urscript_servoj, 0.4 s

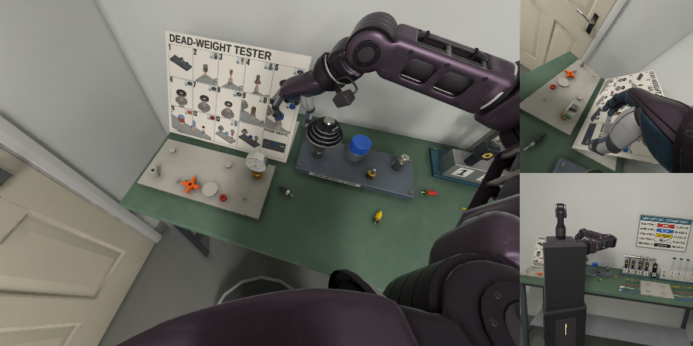R joints 86 65 -79 117 93 -60 -2, 456 -163 224, 0 0 -100, 60 80 0, 50, tips 13 8 105, 20 70 105, 5 70 105, -9 34 55, -18 33 50. Torso joints 742. Base. Head -12 58. Camera 118 -18 569, 52 -11 -85, -21 -98 0
servoj([1.5091, 1.1387, -1.3875, 2.0401, 1.6241, -1.0543, -0.0353])
rq_move(97)
set_thumb([0.013, 0.008, 0.105])
set_index([0.020, 0.070, 0.105])
set_middle([0.005, 0.070, 0.105])
set_ring([-0.009, 0.034, 0.055])
set_little([-0.018, 0.033, 0.050])
set_torso([0.742])
set_base([0.000, 0.000, 0.0000])
set_head([-0.2139, 1.0093])

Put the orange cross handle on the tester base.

servoj([1.5499, 0.8337, -1.4779, 1.9574, 1.6798, -1.0058, -0.1513])
rq_move(92)
set_thumb([0.013, 0.007, 0.104])
set_index([0.020, 0.072, 0.105])
set_middle([0.005, 0.072, 0.105])
set_torso([0.744])
set_base([0.000, 0.000, 0.0001])
